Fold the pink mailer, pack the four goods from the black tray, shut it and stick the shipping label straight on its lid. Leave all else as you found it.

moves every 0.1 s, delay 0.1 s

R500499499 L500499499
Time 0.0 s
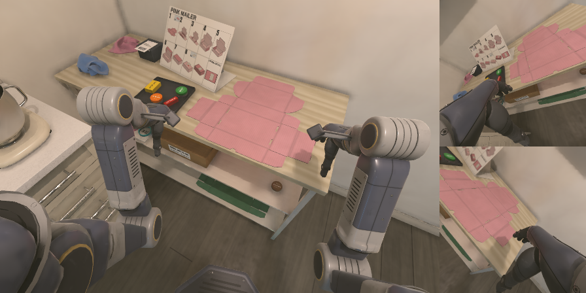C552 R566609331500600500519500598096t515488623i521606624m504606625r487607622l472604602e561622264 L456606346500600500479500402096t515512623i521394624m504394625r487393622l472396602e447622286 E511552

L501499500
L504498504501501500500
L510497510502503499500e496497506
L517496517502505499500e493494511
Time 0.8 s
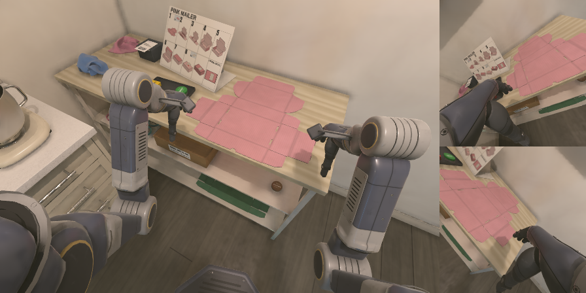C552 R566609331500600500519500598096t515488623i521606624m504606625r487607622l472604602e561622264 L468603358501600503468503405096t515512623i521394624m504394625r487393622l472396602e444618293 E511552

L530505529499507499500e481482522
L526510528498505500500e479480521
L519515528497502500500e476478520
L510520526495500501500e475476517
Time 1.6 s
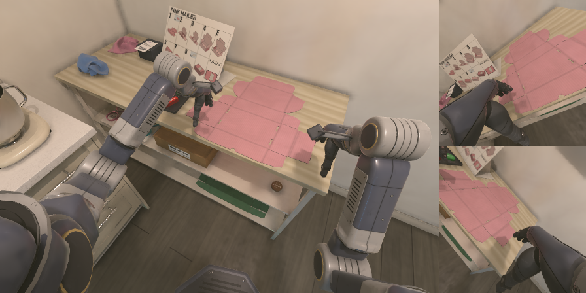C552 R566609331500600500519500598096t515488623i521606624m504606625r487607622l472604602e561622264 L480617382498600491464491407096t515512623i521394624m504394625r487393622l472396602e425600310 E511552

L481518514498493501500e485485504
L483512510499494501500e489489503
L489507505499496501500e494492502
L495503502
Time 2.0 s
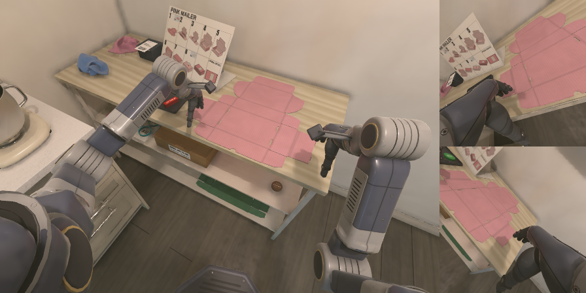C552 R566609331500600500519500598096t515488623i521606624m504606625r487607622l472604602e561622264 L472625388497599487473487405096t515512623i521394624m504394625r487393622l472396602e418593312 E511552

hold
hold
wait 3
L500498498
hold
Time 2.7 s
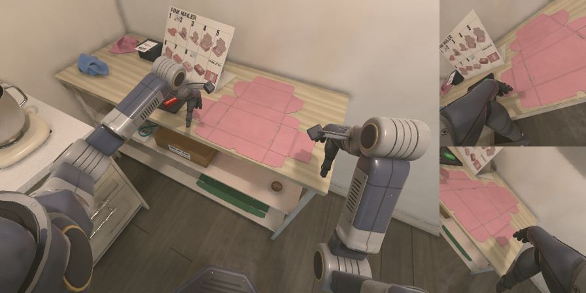C552 R566609331500600500519500598096t515488623i521606624m504606625r487607622l472604602e561622264 L472625388496599487474486404096t515512623i521394624m504394625r487393622l472396602e418592312 E511552

L500499498
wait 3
R500499500
R499497502501499500500
R497494506503499500500e507498504
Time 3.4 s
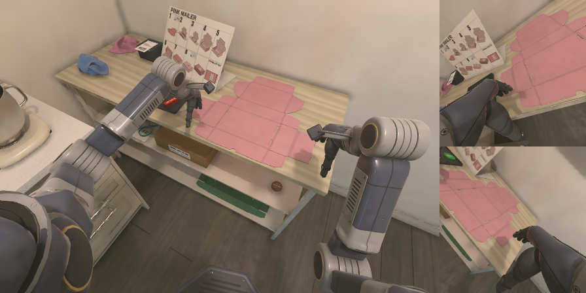C552 R566609331500600500519500598096t515488623i521606624m504606625r487607622l472604602e561622264 L472625388496599487474486404096t515512623i521394624m504394625r487393622l472396602e418592312 E511552

R495492510504498500500e513496505
R495490514504498500500e516493507
R494489516504497500500e519491508
R493489517505497500500e524490507
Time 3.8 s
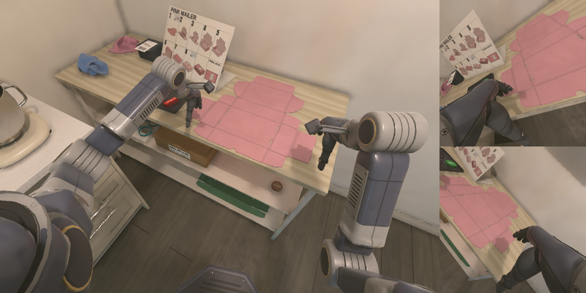C552 R564606336500600505517495598096t515488623i521606624m504606625r487607622l472604602e565620266 L472625388496599487474486404096t515512623i521394624m504394625r487393622l472396602e418592312 E511552

R494491516504497501500e528488506
R495494515503497501500e531486504
R497500513501497500500e533484501
R500506510499498500500e535482498
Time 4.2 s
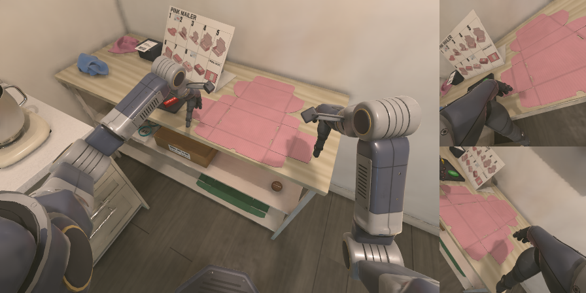C552 R562602344500600510512490599096t515488623i521606624m504606625r487607622l472604602e577614269 L472625388496599487474486404096t515512623i521394624m504394625r487393622l472396602e418592312 E511552

R504512506497500500500e535481494
R508518502495502501500e534480491
R512522498494503501500e533480489
R516524494493504501500e530481487
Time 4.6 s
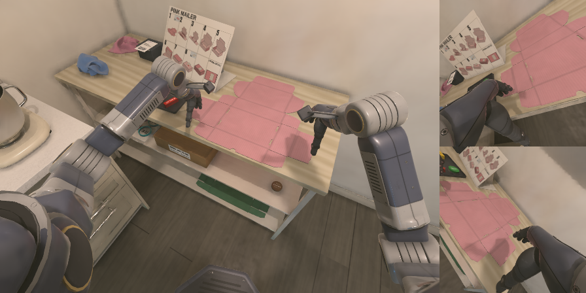C552 R563607347500600505512495599096t515488623i521606624m504606625r487607622l472604602e592606267 L472625388497599487474486404096t515512623i521394624m504394625r487393622l472396602e418592312 E511552

R518525491492505501500e526482487
R518525490492506501500e522483487
R517522489493506501500e518485488
R515517490494505501500e514488490
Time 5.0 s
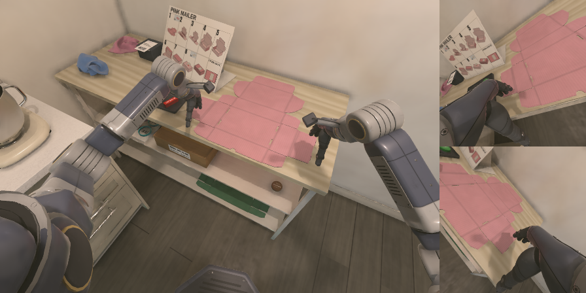C552 R570619344498600493519507598096t515488623i521606624m504606625r487607622l472604602e604598261 L472625388496599487474486404096t515512623i521394624m504394625r487393622l472396602e417592312 E511552

R511512492496503501500e509492493
R506507495498502500500e505495496
R502502497
R500499498500500500500
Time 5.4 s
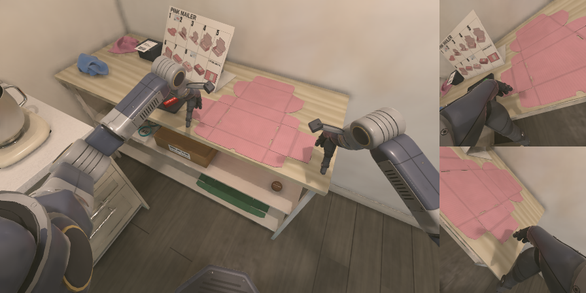C552 R575625340497599487525514596096t515488623i521606624m504606625r487607622l472604602e608595257 L472625388496599487474486404096t515512623i521394624m504394625r487393622l472396602e417592312 E511552

R499499499
hold
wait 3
R499498498
hold
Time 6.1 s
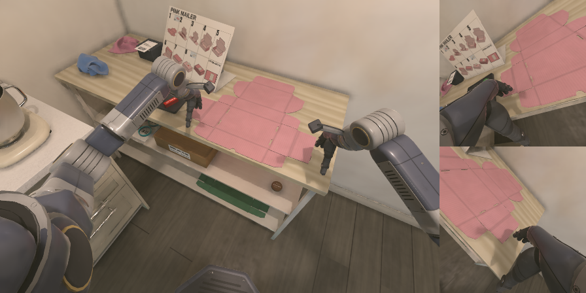C552 R575625340497599487525514596096t515488623i521606624m504606625r487607622l472604602e608595257 L472625388496599487474486404096t515512623i521394624m504394625r487393622l472396602e417592312 E511552

R500499499
hold
L500499499
B502500500
B509502498
B519504496
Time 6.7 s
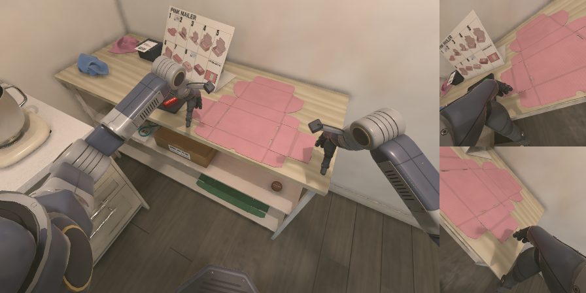C552 R575625340497599487525514596096t515488623i521606624m504606625r487607622l472604602e609595257 L472625388496599487474486404096t515512623i521394624m504394625r487393622l472396602e418592312 E511552

B530505495
B538506494
B544507492
B548508491
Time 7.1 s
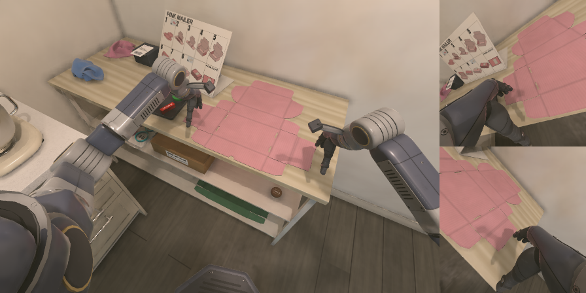C552 R576625341497599487525514596096t515488623i521606624m504606625r487607622l472604602e609595258 L472625389496599487474487404096t515512623i521394624m504394625r487393622l472396602e418592313 E511552

B550509491
B550509491
B548508492
B544507493
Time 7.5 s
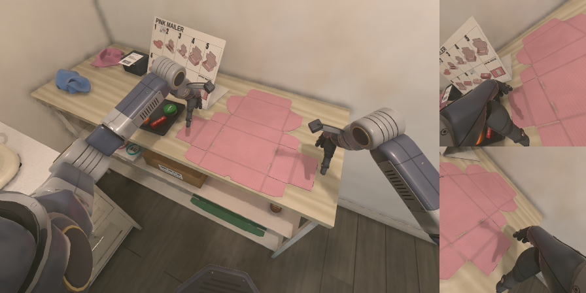C552 R575625340497599487525514596096t515488623i521606624m504606625r487607622l472604602e608595257 L472625388496599487474486404096t515512623i521394624m504394625r487393622l472396602e418592312 E511552

B538506493
B530505494
B520504496
B510502499
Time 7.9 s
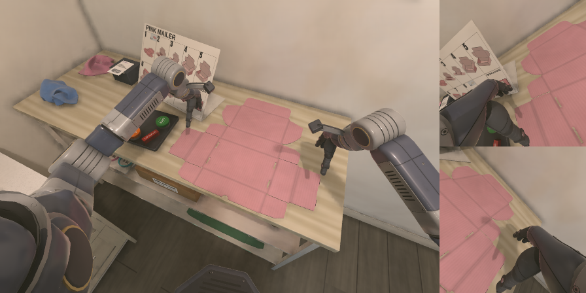C553 R575625339497599486524514596096t515488623i521606624m504606625r487607622l472604602e608595255 L472625387496599487474486404096t515512623i521394624m504394625r487393622l472396602e417592311 E511552

hold
hold
hold
hold
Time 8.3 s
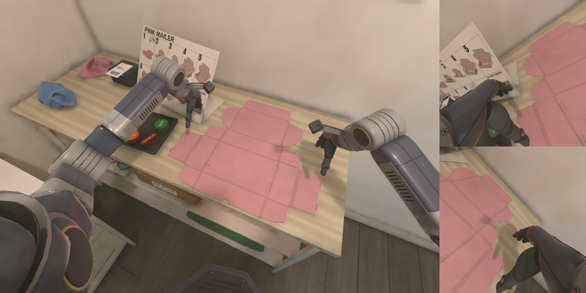C552 R575624340497599487525514596096t515488623i521606624m504606625r487607622l472604602e609595256 L472625387496599487474487404096t515512623i521394624m504394625r487393622l472396602e417592312 E511552

hold
hold
hold
hold
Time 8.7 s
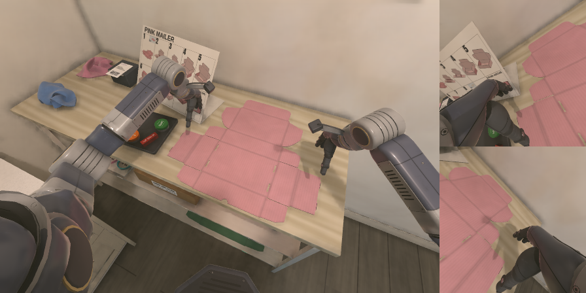C552 R575625340497599486525514596096t515488623i521606624m504606625r487607622l472604602e608595256 L472625388496599487474486404096t515512623i521394624m504394625r487393622l472396602e418592312 E511552

hold
hold
R500503500 L500503499
R500509499e499509501 L500509499e501509501
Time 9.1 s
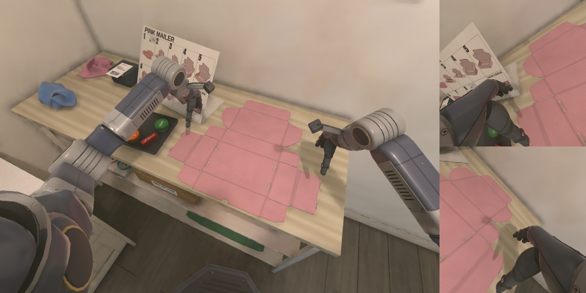C552 R575625340497599487525514596096t515488623i521606624m504606625r487607622l472604602e608595257 L472625388496599487474486404096t515512623i521394624m504394625r487393622l472396602e418593312 E511552

R499517499e500518501 L500517499e501517501
R499522499e499522501 L499522499e501522501
R500522499e499521501 L500522500e501521500
R500518499e500519501 L500518499e501519501
